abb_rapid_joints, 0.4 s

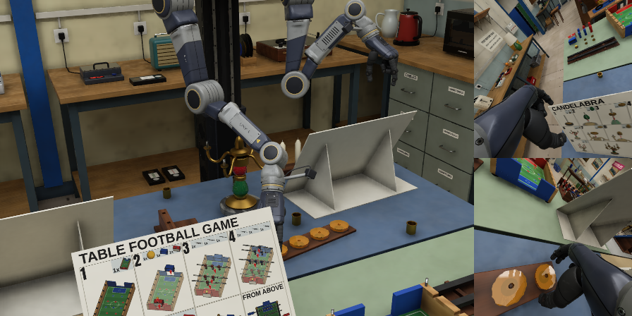R joints -20 29 -4 34 -39 -47 77, 565 -103 40, 0 0 -100, 87 -50 0, 73, tips 15 3 124, 24 91 125, 6 91 125, -10 40 66, -22 39 59. L joints -11 12 68 134 8 -106 -27, 303 401 367, 1 0 -100, -88 -47 0, 43, tips 15 -7 124, 15 -87 126, 6 -44 74, -10 -40 66, -21 -39 60. Torso joints 836. Base. Camera 1673 -650 811, -86 34 -39, 38 92 -3
T_ROB_R: MoveAbsJ [-20.1,29.1,-4.2,34.3,-39.1,-46.9,77.3], vmax, fine, tool0;
T_ROB_R: g_MoveTo 72.9;
T_ROB_R: Set_thumb [15.2,2.9,124.0];
T_ROB_R: Set_index [23.9,90.8,125.2];
T_ROB_R: Set_middle [5.8,90.6,125.4];
T_ROB_R: Set_ring [-9.8,40.4,66.2];
T_ROB_R: Set_little [-21.5,39.4,59.5];
T_ROB_L: MoveAbsJ [-11.2,11.6,68.4,134.0,8.3,-105.7,-27.1], vmax, fine, tool0;
T_ROB_L: g_MoveTo 42.9;
T_ROB_L: Set_thumb [14.9,-7.2,124.2];
T_ROB_L: Set_index [14.9,-86.6,125.8];
T_ROB_L: Set_middle [6.2,-43.6,74.2];
T_ROB_L: Set_ring [-9.8,-40.3,66.3];
T_ROB_L: Set_little [-21.1,-38.8,59.5];
Set_torso [835.5];
Set_base [0.0,0.0,0.0];

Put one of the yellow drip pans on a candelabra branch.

T_ROB_R: MoveAbsJ [-20.3,31.1,-5.3,27.3,-42.4,-43.1,83.3], vmax, fine, tool0;
T_ROB_R: g_MoveTo 73.3;
T_ROB_R: Set_thumb [14.9,2.9,124.0];
T_ROB_R: Set_index [24.0,91.1,125.1];
T_ROB_R: Set_middle [5.8,91.6,125.3];
T_ROB_R: Set_ring [-9.9,40.2,65.4];
T_ROB_R: Set_little [-21.4,39.4,59.5];
T_ROB_L: MoveAbsJ [-11.2,11.6,68.4,134.0,8.4,-105.8,-27.1], vmax, fine, tool0;
T_ROB_L: Set_thumb [14.9,-6.9,124.3];
T_ROB_L: Set_index [14.9,-86.8,125.8];
T_ROB_L: Set_middle [6.2,-43.6,74.3];
T_ROB_L: Set_ring [-9.9,-40.3,66.3];
T_ROB_L: Set_little [-20.8,-38.9,59.6];
